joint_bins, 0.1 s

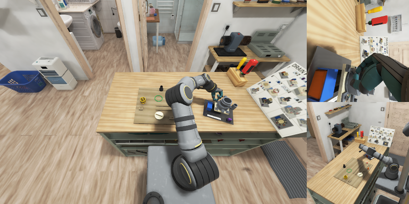R joints -21 60 -59 85 -7 46 43, 469 -289 91, -49 -31 -82, 43 -90 8, 0, tips 15 29 90, 16 45 92, 5 36 57. Torso joints 592. Base. Head 0 53. Camera 14 158 676, 60 0 -80, 0 -100 0

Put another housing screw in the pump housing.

129 129 129 126 128 128 128 2 128 128 128 128 128 128 128 128 128 128 128 128 128 128 128
